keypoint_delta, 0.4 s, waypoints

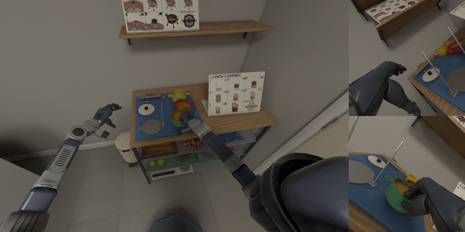R 54 618 533, -14 90 40, -30 -43 85, 0, tips 16 40 123, 23 53 126, 5 53 125, -12 62 121, -27 49 110. L -337 545 509, 16 80 57, -21 60 -77, 96, tips 15 12 123, 21 -106 124, 4 -106 125, -13 -107 122, -28 -104 102. Base. Camera 1562, 0 73 69, 100 0 0

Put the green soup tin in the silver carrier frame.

R500476499500501498498496505t503527487i497482492m500492496r500497499l500500500 L500500500t500500500i500500500m500500500 B500500500
